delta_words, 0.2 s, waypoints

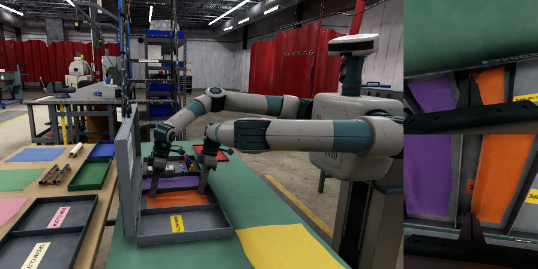R -193 506 1006, -20 98 -5, 19 -1 -98, 3. L 5 507 1044, -20 98 -4, 19 0 -98, 2. Base. Camera 537, 0 24 97, 100 -2 0

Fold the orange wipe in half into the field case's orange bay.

R left 2 down 5 away 6 tipaway 1 open 1 L left 2 down 3 away 7 tipaway 0 open 1 B500500500
